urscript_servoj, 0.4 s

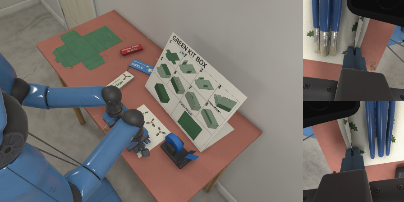R joints -21 -7 95 0 -88 -70, 369 -104 14, 0 0 -100, 100 3 0, 3. L joints -34 -2 90 0 -88 -55, 366 25 14, 0 0 -100, -100 -2 0, 3. Torso joints 844. Camera 164 -470 919, 36 46 -81, 79 -61 0
servoj([-0.3701, -0.1195, 1.6607, -0.0026, -1.5387, -1.2269]) # right
rq_move(248) # right
servoj([-0.5890, -0.0270, 1.5651, -0.0022, -1.5350, -0.9569]) # left
rq_move(248) # left
set_torso([0.844])

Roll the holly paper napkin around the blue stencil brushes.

servoj([-0.3701, -0.1185, 1.6563, -0.0027, -1.5357, -1.2270]) # right
rq_move(233) # right
servoj([-0.5887, -0.0262, 1.5608, -0.0021, -1.5317, -0.9572]) # left
rq_move(237) # left
